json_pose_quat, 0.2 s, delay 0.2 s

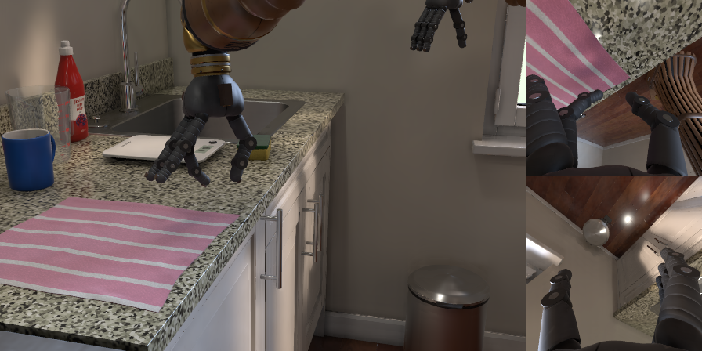R 699 -236 1114, 0 0 -100, 0 100 0, 126, tips 0 -75 145, 23 74 147, 0 74 147, -23 74 147. L 355 568 988, -21 4 -98, -4 -100 -3, 33, tips 0 26 145, 23 -99 132, 0 -24 147, -23 -99 132. Camera -432 949 1263, 82 -48 -30, -50 -86 0
{"right": {"position": [0.699, -0.236, 1.114], "rotation": [0.001, 0.000, -1.000, 0.000], "gripper": 0.126, "thumb": [0.000, -0.075, 0.145], "index": [0.023, 0.074, 0.147], "middle": [0.000, 0.074, 0.147], "ring": [-0.023, 0.074, 0.147]}, "left": {"position": [0.355, 0.568, 0.988], "rotation": [0.018, -0.994, 0.016, 0.103], "gripper": 0.033, "thumb": [0.000, 0.026, 0.145], "index": [0.023, -0.099, 0.132], "middle": [0.000, -0.024, 0.147], "ring": [-0.023, -0.099, 0.132]}}

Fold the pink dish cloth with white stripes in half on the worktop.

{"right": {"rotation": [0.000, 0.000, -1.000, 0.000]}, "left": {"position": [0.353, 0.566, 0.971], "rotation": [0.025, -0.998, 0.014, 0.054], "index": [0.023, -0.103, 0.128], "middle": [0.000, -0.025, 0.147], "ring": [-0.023, -0.103, 0.128]}}
